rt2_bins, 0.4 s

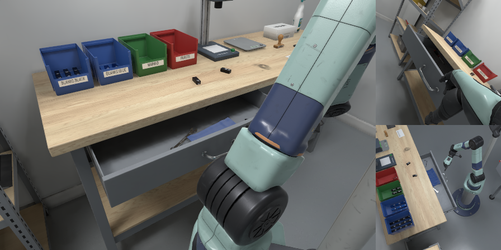R -36 -358 117, 25 -7 -97, 96 -14 26, 63, tips 15 -6 124, 15 100 125, 7 44 74, -10 41 66, -22 39 59. Camera 52 280 596, 18 -80 -58, -97 -22 0

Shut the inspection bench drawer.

0 139 157 77 129 116 92 63 128 125 127 128 132 127 128 128 128 128 128 128 128 128 128
